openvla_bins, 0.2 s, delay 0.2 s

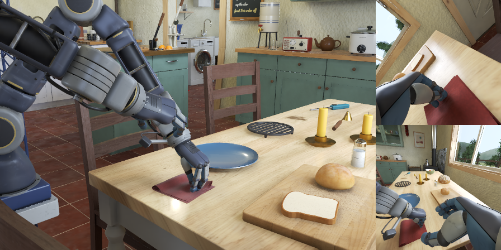R -58 -1 764, -5 49 87, 100 -2 7, 52, tips 13 7 104, 17 72 105, 4 72 105, -10 73 102. L 14 157 933, 1 96 27, -82 -14 56, 0, tips 11 -43 103, 18 -40 105, 4 -42 106, -10 -38 102. Camera 423, 0 -96 -27

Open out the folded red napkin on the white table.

128 128 128 128 128 128 166 128 128 128 128 128 128 128 128 128 128 128 128 128 123 127 128 128 128 0 128 128 128 128 128 128 128 128 128 128 128 128
